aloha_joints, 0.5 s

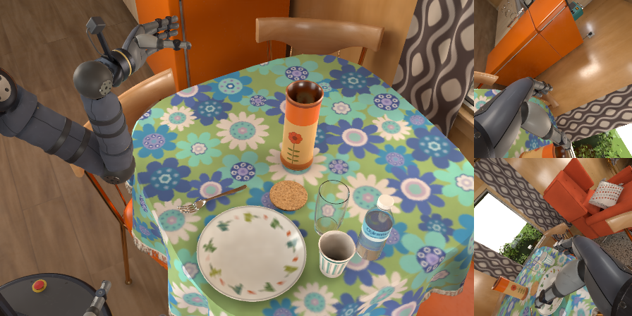R joints 20 34 -24 127 -141 41 -83, 523 -56 264, 22 97 -11, 97 -22 -7, 96, tips 15 -12 123, 21 106 124, 4 106 125, -13 107 122, -28 104 102. L joints 37 15 5 141 -59 -103 100, 407 472 432, 81 59 -4, 59 -80 12, 96, tips 15 12 123, 21 -106 124, 4 -106 125, -13 -107 122, -28 -104 102. Torso joints 624. Camera 809 -353 1045, -21 63 -75, 95 31 -1
[0.639, 0.262, 0.088, 2.453, -1.030, -1.797, 1.741, 1.00, 0.015, 0.012, 0.123, 0.021, -0.106, 0.124, 0.004, -0.106, 0.125, -0.013, -0.107, 0.122, -0.028, -0.104, 0.102, 0.345, 0.601, -0.415, 2.213, -2.462, 0.708, -1.447, 1.00, 0.015, -0.012, 0.123, 0.021, 0.106, 0.124, 0.004, 0.106, 0.125, -0.013, 0.107, 0.122, -0.028, 0.104, 0.102, 0.624]

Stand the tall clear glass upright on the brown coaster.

[0.585, 0.214, 0.099, 2.417, -0.979, -1.733, 1.755, 0.95, 0.015, 0.004, 0.124, 0.021, -0.099, 0.126, 0.004, -0.104, 0.125, -0.013, -0.101, 0.122, -0.028, -0.101, 0.104, 0.345, 0.600, -0.416, 2.212, -2.463, 0.708, -1.448, 1.00, 0.015, -0.012, 0.123, 0.021, 0.106, 0.124, 0.004, 0.106, 0.125, -0.013, 0.107, 0.122, -0.028, 0.104, 0.102, 0.625]
